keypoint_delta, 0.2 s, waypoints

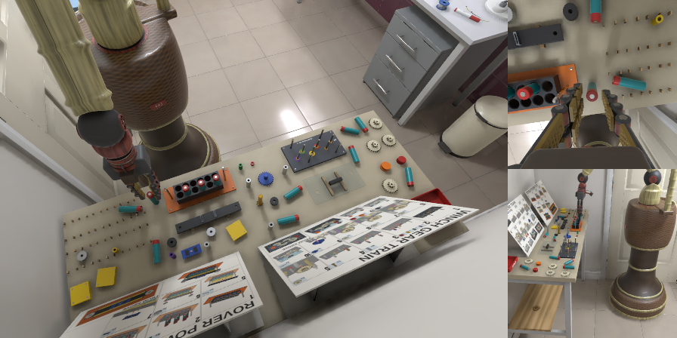R -287 703 304, 1 100 -7, -96 0 -27, 31. Base. Camera 774, 2 88 48, 100 -2 0

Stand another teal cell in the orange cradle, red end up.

R503500489495501517495501516
